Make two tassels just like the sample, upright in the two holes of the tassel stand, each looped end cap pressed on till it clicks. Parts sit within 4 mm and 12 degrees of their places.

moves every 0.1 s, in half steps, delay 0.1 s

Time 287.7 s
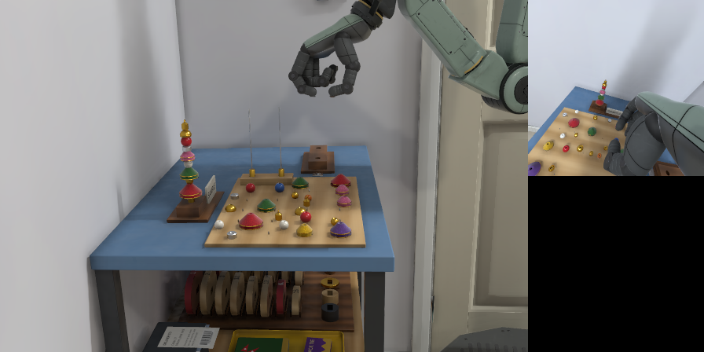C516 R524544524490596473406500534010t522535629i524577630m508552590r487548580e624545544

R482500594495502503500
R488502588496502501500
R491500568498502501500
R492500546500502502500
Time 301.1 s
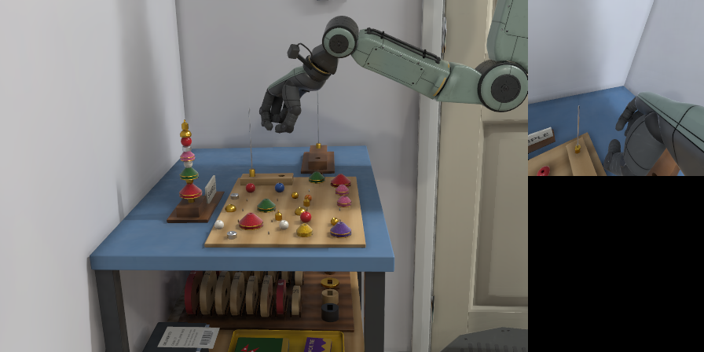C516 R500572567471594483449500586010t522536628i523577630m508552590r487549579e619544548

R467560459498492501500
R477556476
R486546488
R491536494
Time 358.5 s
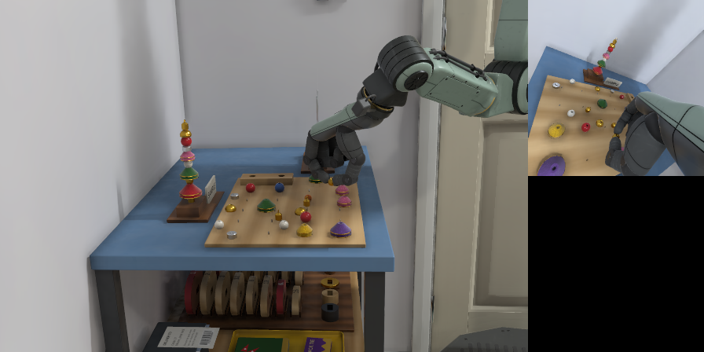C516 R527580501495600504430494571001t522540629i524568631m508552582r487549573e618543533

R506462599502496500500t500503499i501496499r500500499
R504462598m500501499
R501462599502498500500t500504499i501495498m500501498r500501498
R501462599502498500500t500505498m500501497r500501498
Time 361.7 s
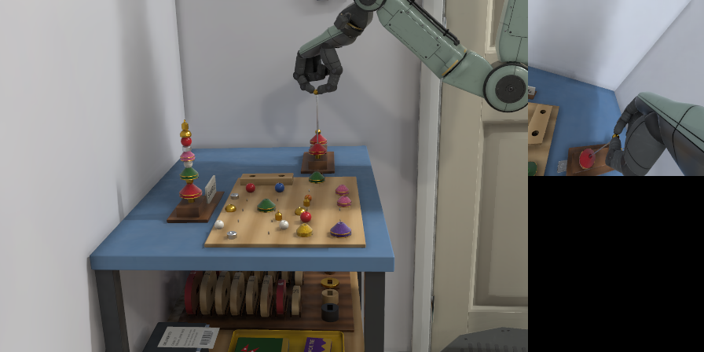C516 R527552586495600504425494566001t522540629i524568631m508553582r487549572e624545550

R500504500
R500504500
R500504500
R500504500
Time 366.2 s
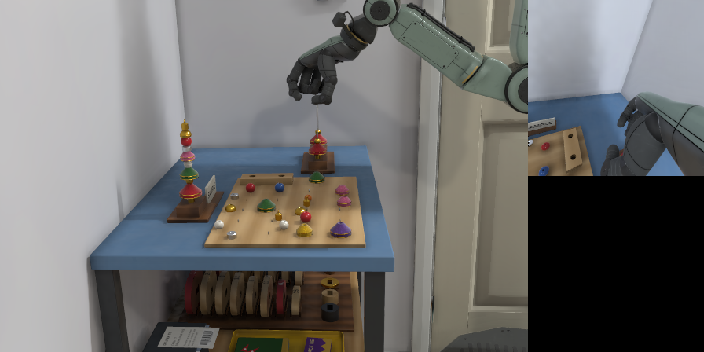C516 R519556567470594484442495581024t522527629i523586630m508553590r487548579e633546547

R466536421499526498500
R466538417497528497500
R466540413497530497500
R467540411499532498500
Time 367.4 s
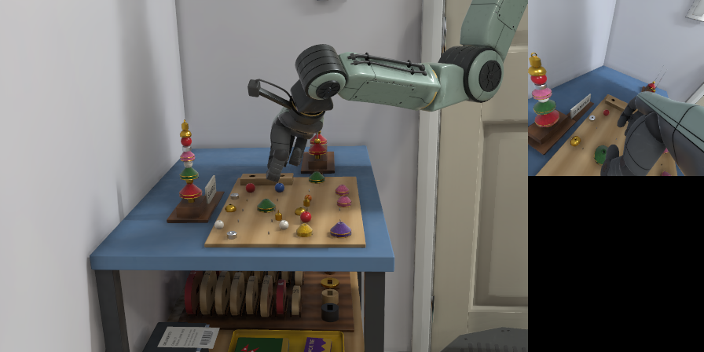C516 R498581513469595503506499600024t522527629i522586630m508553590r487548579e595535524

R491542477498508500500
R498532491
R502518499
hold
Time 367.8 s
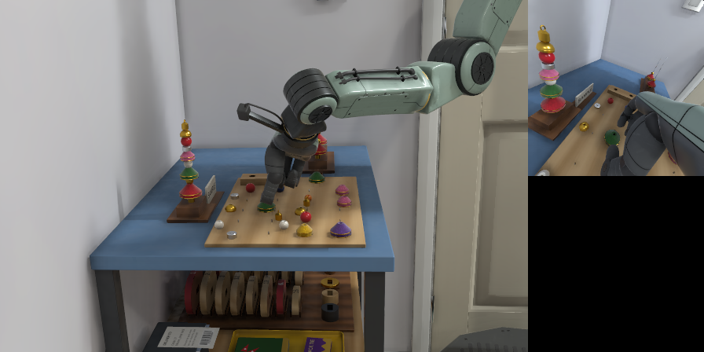C516 R497588509469595504512499599024t522527629i522586630m508553590r487548579e589530519

hold
hold
R496504509
R496510517
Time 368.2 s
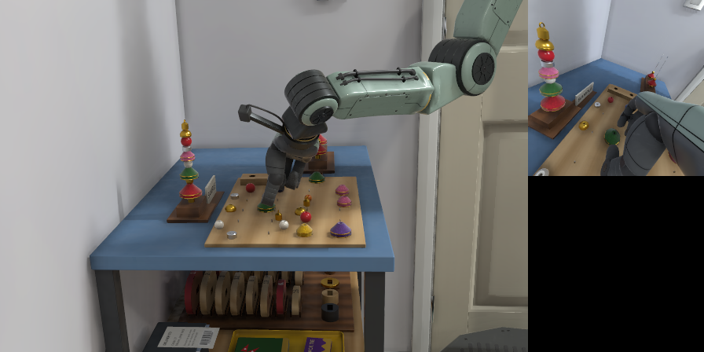C516 R497589508469595504511500599024t522527629i522586630m508553590r487548579e590531519

R496514516
R497516512
R499514506
R500514502
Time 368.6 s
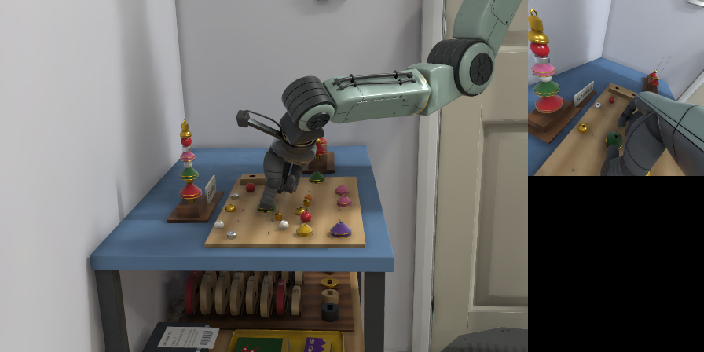C516 R496592512469595504511500599024t522527629i522586630m508553590r487548579e589531520

R500514500
R500512500
hold
R500502500
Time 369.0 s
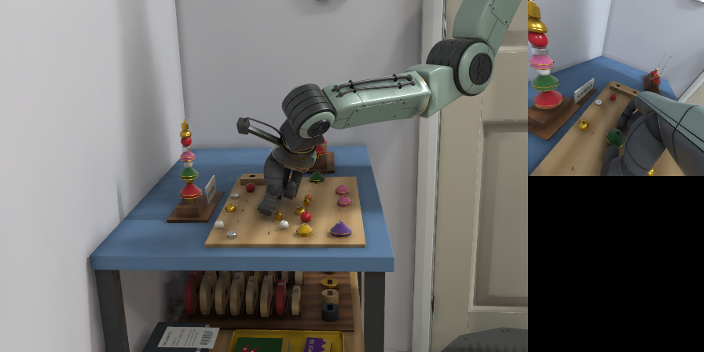C516 R496595512469595504511500599024t522527629i522586630m508553590r487548579e589531520

Rt500502500i500498500
Rt500505500i501495500
hold
Ri501495500
Rt500502500i500495500
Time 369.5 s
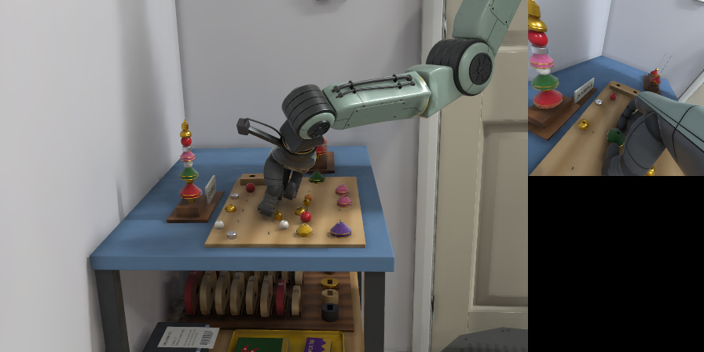C516 R496595512469595504511500599018t522530629i523582630m508553590r487548579e589531520

Rt500497500i499500500
Rt500500499i500498499m500500498r500500499
Rt500502499m500499496r500500496
Rt500504499i501496499
Rm500500496r500500496
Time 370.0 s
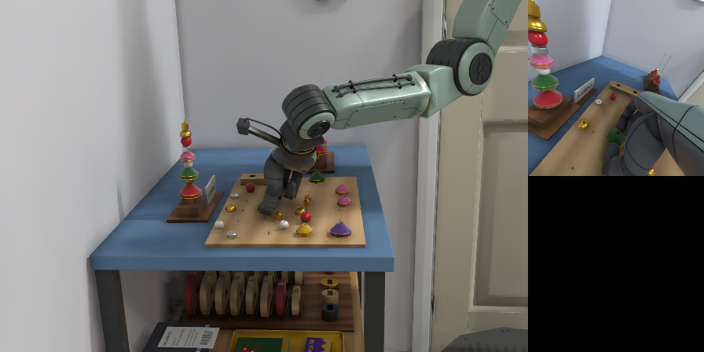C516 R496595512469595504511500599017t522530628i523580630m508553588r487548578e589531520

Rt500504499i500495499m500500496r500500497
R500494500i500495499m500500496r500500497
R500486500m500500496r500501497
R500474500i501495498m500500496r500501497
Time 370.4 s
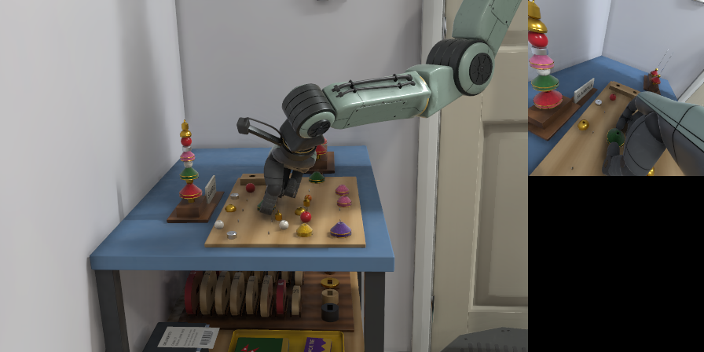C516 R496595512469595504511500599016t522531629i523580631m508552583r487548573e589531520

R498464501
R500462500m500500497r500501497
R502468500
R502482500m500501498r500501498
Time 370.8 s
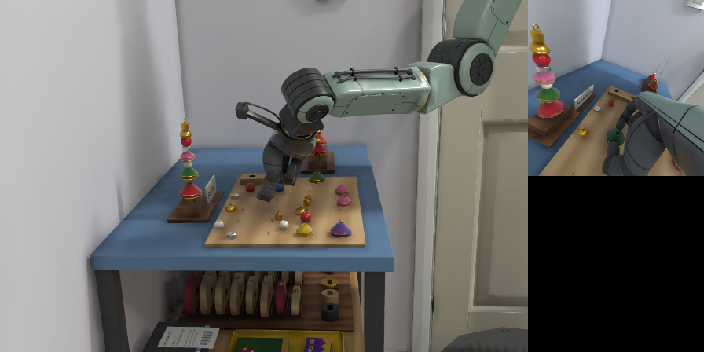C516 R496588512469595504511500599016t522531629i523580631m508552578r487550570e589531521

R500494500
Rm500502499r500502499
hold
R501498502
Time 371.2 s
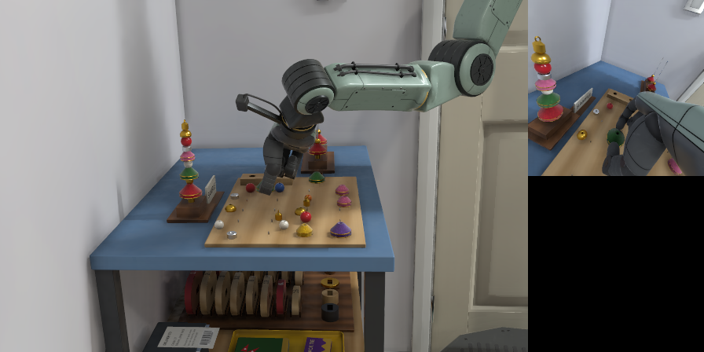C516 R496585512469595504511500599017t522531629i523580631m508554576r487552567e590531521

R505490514
R510482527
R519470548500498500500
R525458564
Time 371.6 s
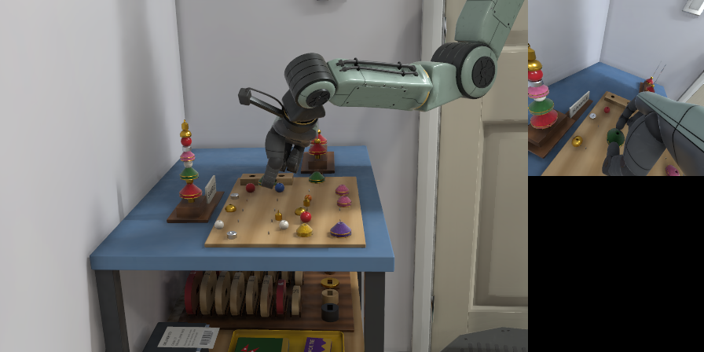C516 R498582516469595504511500599017t522531629i523580631m508554576r487552567e591533523

R530450578500498500500
R533444583
R536442584
R535440581502498500500
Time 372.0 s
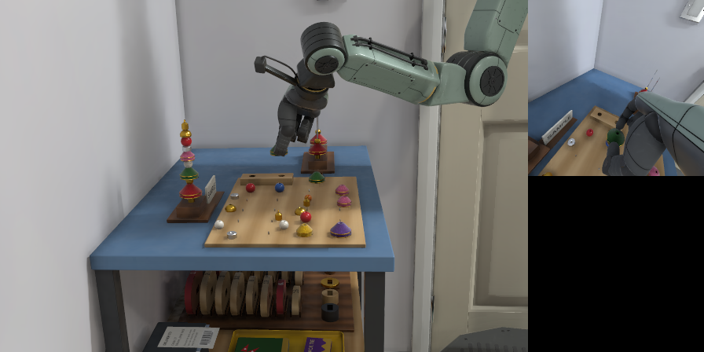C516 R505571533469595502509500600017t522531629i523580631m508554576r487552567e600538531

R535442581
R536444584502498499500
R536448586
R535454588
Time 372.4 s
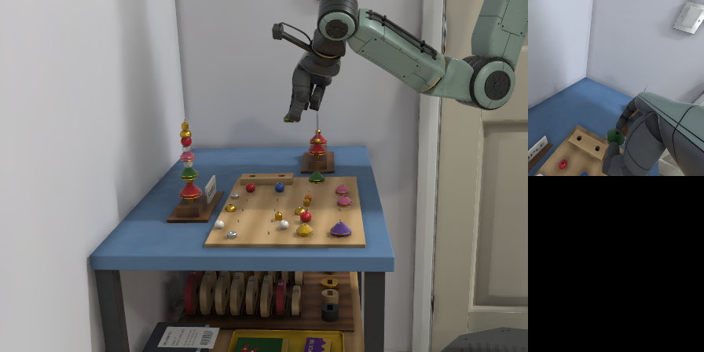C516 R512560549469595502507500600017t522531629i523580631m508554576r487552567e606541538

R536464592502498500500
R537472596
R537480596500498500500
R537484596
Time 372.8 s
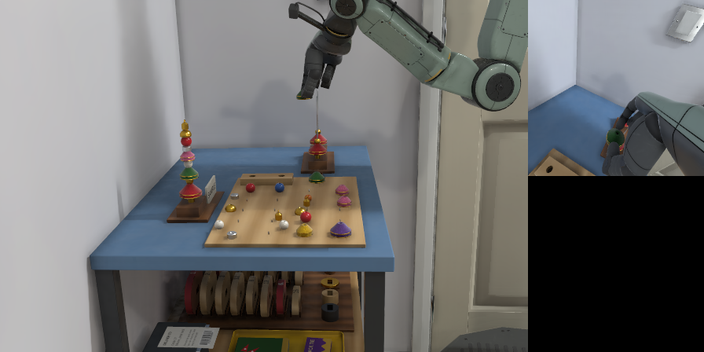C516 R521550572469595501505500600017t522531629i523580631m508554576r487552567e612543544

R539492597502498499500
R539496597
R540500593502498500500
R536502586
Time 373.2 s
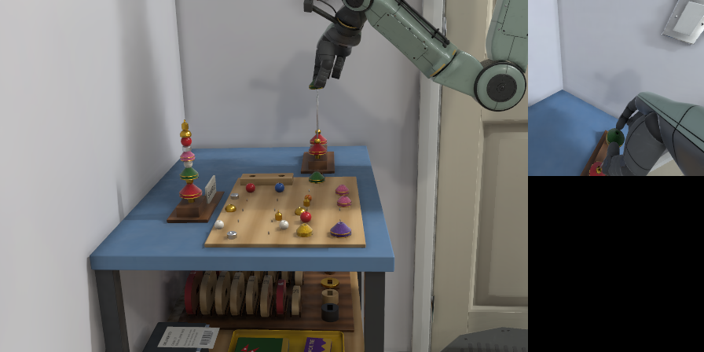C516 R529549593470595500503501600017t522531629i523580631m508554576r487552567e618544549

R528502567
R519502548
R513502536
R511500528502500500500t500503498
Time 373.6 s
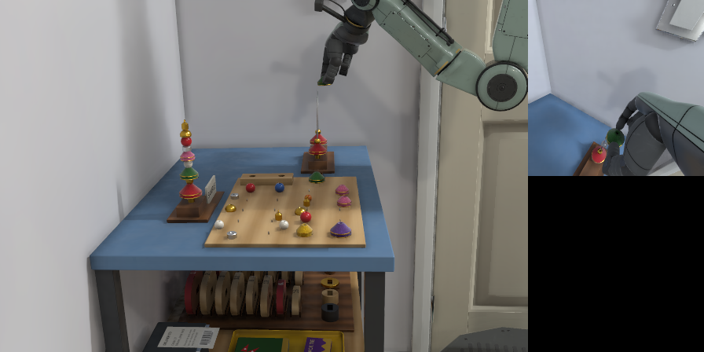C516 R535549607469595500502501600017t522531629i523580631m508554576r487552567e622545552

R506500516t500502499i500497499m500499501r500499502
Rt500501499m500499503r500498503
Rm500499504r500498504
Rm500499504r500499503
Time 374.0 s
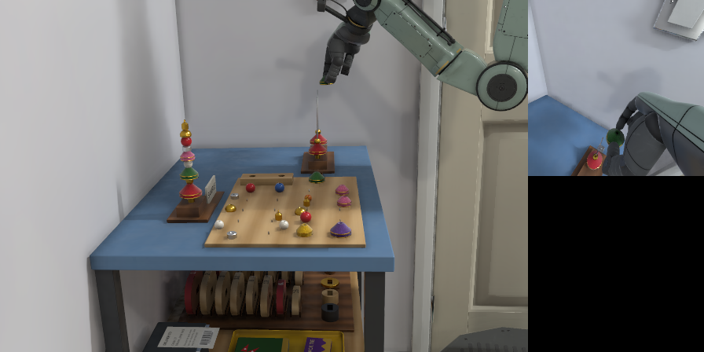C516 R536549610469595501502500600017t523531629i523580631m508553578r487551570e622545552

R498500500
R492500500
R485502500
R484504500
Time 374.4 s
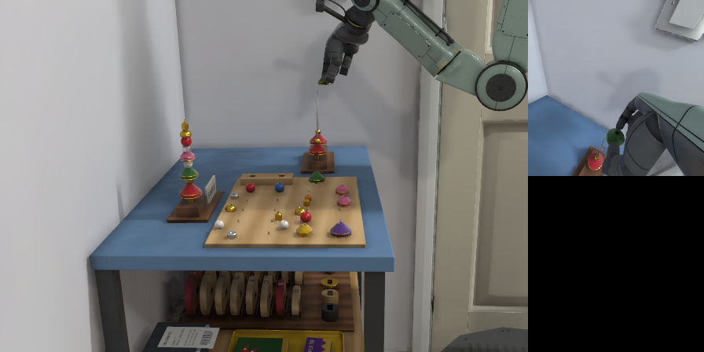C516 R535549610469595501502500600016t523531629i523580631m508553581r487550572e622545552

R484506500
R484504498
R486502498
R492502500
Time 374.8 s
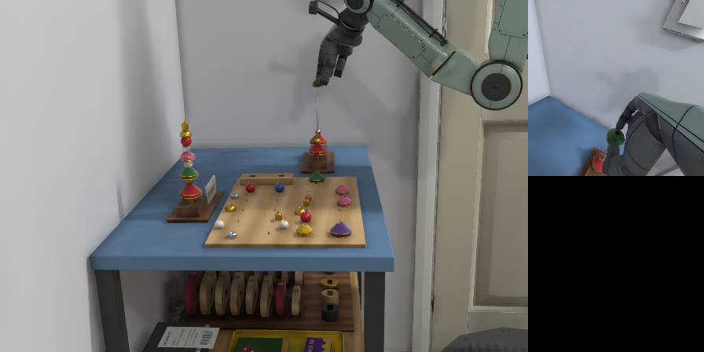C516 R531550609469595501502500600016t523531629i523580631m508553581r487550572e619544553

R496502501
R498504501
R498504500
R500504500
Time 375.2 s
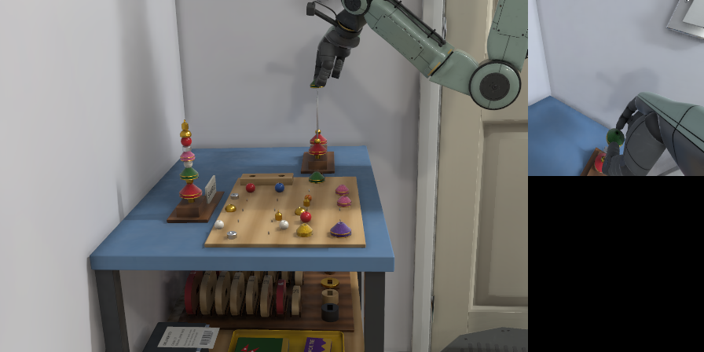C516 R530551610469595501502500600016t523531629i523580631m508553581r487550572e619544553

R500506500
R502506500
R502506500
R502506500
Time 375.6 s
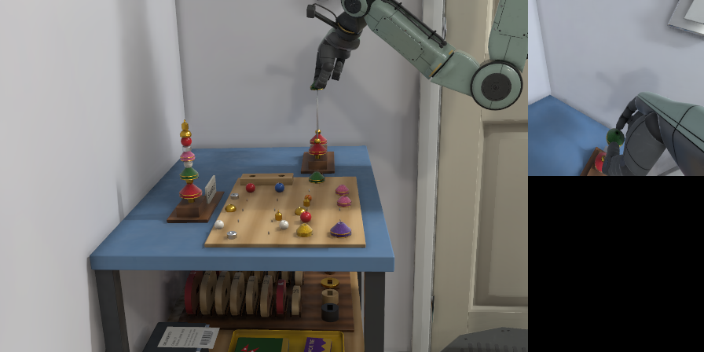C516 R530552610469595501502500600016t523531629i523580631m508553581r487550572e619544553

R500508500
R500506500
R500506500
hold
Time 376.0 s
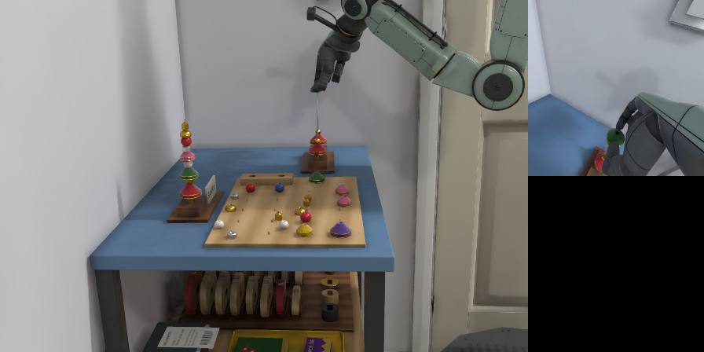C516 R531554610469595501502500600016t523531629i523580631m508553581r487550572e620544552

hold
hold
R500510500
R500524500
R500540500
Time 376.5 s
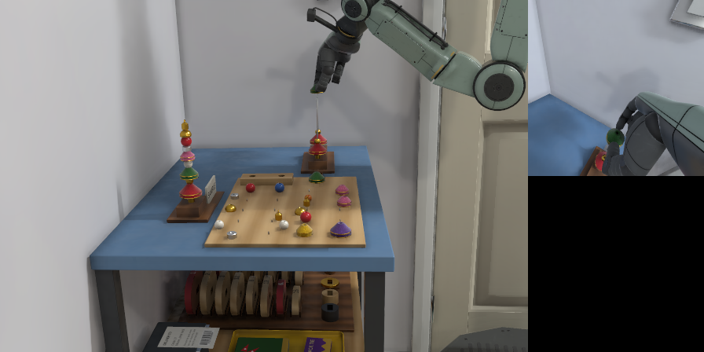C516 R530555610469595501502500600016t523531629i523580631m508553581r487550572e621545552

R498550501
R500558502
R502562500
R502556499
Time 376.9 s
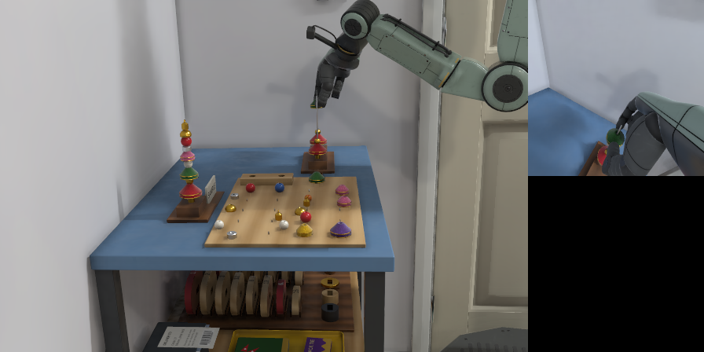C516 R530566610469595501502500600016t523531629i523580631m508553581r487550572e625545551

R500548498
R500534498i500499500
R500520498t500499500i500501500
R500510500
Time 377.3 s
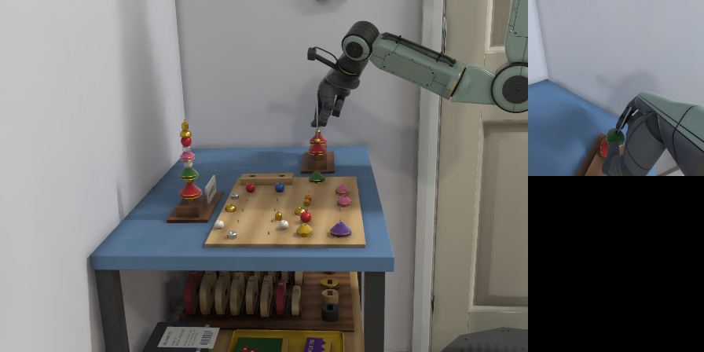C516 R530576610469595501502500600016t523531629i523580631m508553581r487550572e629546549

R500504500t500498500i500501500
Rt500496500i499504500m500500503r500499503
Rt500495500i499506500m500500506r500499505
Rt500497500m500500506r500499506
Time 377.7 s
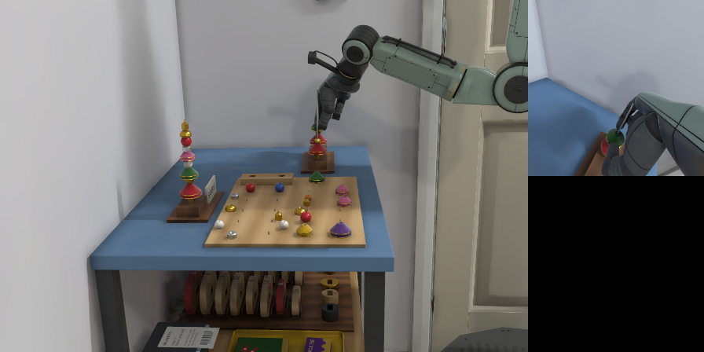C516 R530578610469595501502500600018t523530629i523581631m508553581r487550572e630546549

Rm500500505
R500498500r500500503
R502482500
R500462500
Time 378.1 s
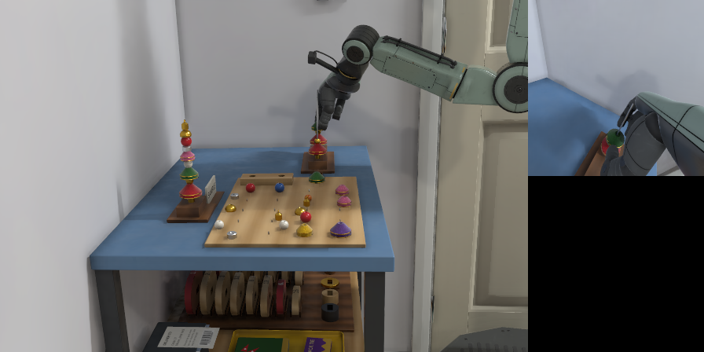C516 R531578610469595501502500600025t522526629i522586631m508552589r487549579e630546549

R500438500
R498420500
R498410501
R499412498500498498500t500501500
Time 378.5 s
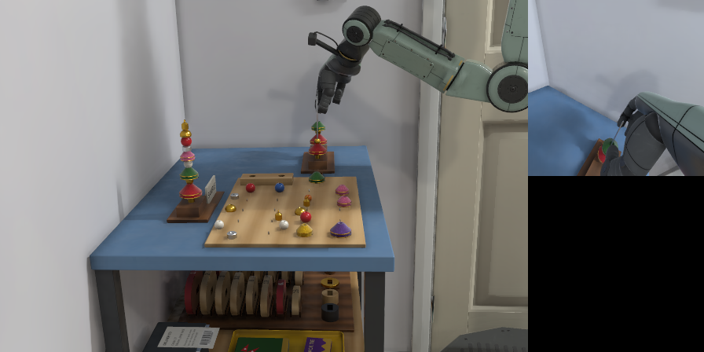C516 R531567610469595501502500600025t522526629i522586631m508552589r487549579e626545550

R497428472500490498500
R494448443500482500500
R495472416498474500500
R495494398498468500500
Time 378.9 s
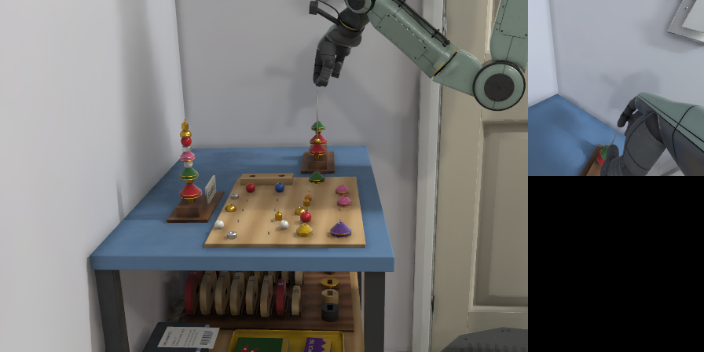C516 R530549603469595499495499600024t523526629i522586631m508552589r487549580e620545552

R496510394500466500500
R496522396500466500500
R494540401498468500500
R490558409498472500500
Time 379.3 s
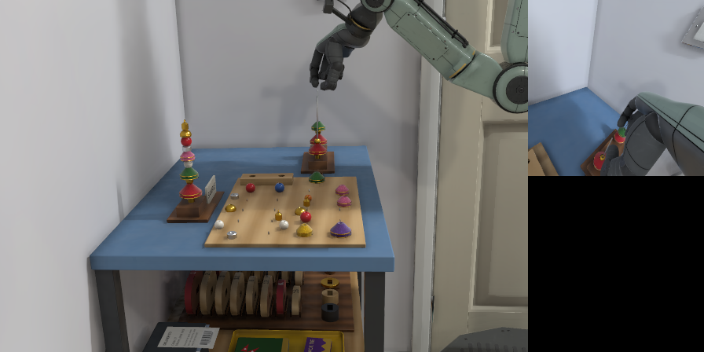C516 R529549584470595494475499597024t523527629i522586631m508552589r487549580e629546548

R492576419498476500500
R495586431498478501500
R495592439498480501500
R495594447498482501500
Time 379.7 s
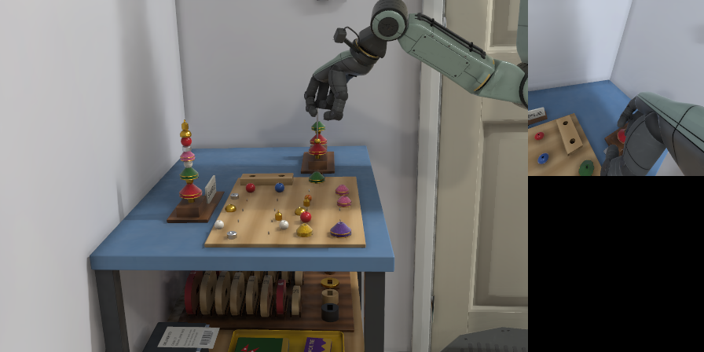C516 R527565563473595487454499589024t523527629i522586631m508552589r487549580e640546547

R496588460498486501500
R497576472498490500500
R500558485
R501542494
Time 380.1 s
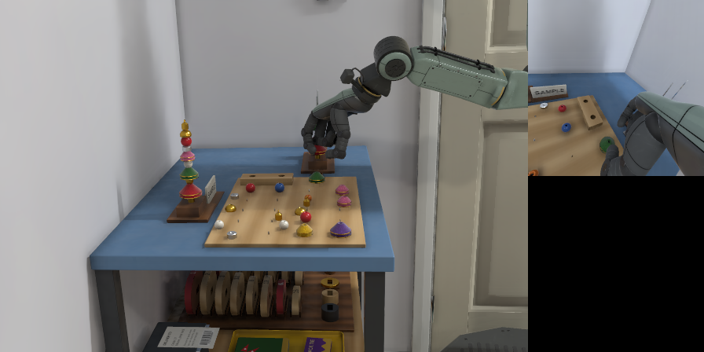C516 R526584553475595484445500584024t523527629i522586631m508552589r487549580e646545548

R502522499
hold
hold
hold
